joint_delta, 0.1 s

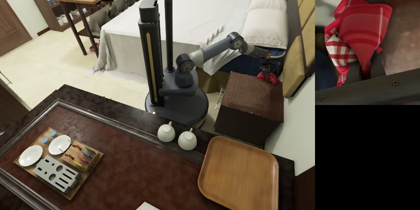R joints -17 76 37 -19 47 47, 764 155 19, 40 -13 -91, -33 -94 0, 11. Torso joints 95. Base. Camera 34 -1028 996, -13 64 -75, 99 11 -8

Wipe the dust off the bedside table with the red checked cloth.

R502494492595585433495 B500500500
